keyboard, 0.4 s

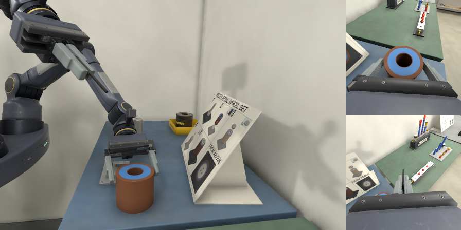R -151 15 363, 71 59 -39, -48 0 -88, 4. L -90 287 514, 34 55 -76, -91 0 -40, 110. Base. Camera 363, 1 23 97, 100 -4 0

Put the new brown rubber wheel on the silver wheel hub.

R> x4 L> d6 f12 s12
